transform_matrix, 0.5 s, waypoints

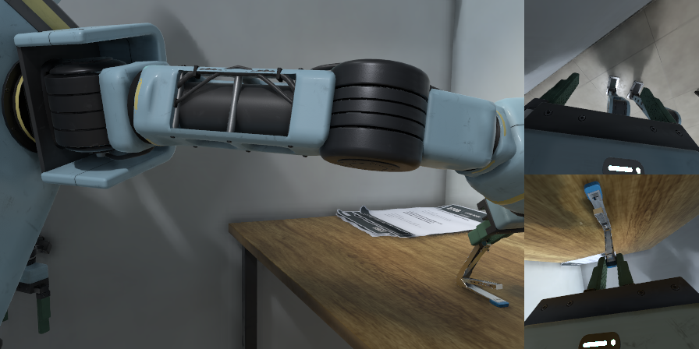R 455 -659 843, 59 57 -57, -70 72 1, 18. L 317 190 595, 0 0 -100, 0 -100 0, 110. Camera -429 -737 1055, 88 45 -14, 46 -89 0
right matrix: -0.415 -0.695 0.587 0.455 -0.395 0.719 0.573 -0.659 -0.820 0.006 -0.572 0.843; gripper: 0.018
left matrix: 1.000 0.000 0.000 0.317 0.000 -1.000 0.000 0.190 0.000 0.000 -1.000 0.595; gripper: 0.110

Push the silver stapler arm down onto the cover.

right matrix: -0.416 -0.696 0.586 0.455 -0.395 0.718 0.573 -0.659 -0.819 0.007 -0.573 0.843; gripper: 0.030
